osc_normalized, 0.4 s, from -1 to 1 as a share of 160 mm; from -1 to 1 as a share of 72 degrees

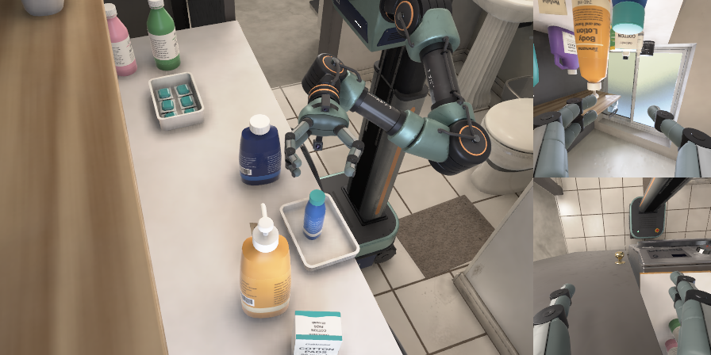R 313 -326 217, 0 0 -100, 0 100 0, 126, tips 0 -75 146, 12 74 147, -12 74 147. L 459 576 222, 40 92 0, -92 40 0, 69, tips 0 44 146, 12 -43 147, -12 -43 147. Camera 698 995 762, -20 -60 -77, -95 32 0

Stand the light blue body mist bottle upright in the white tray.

done
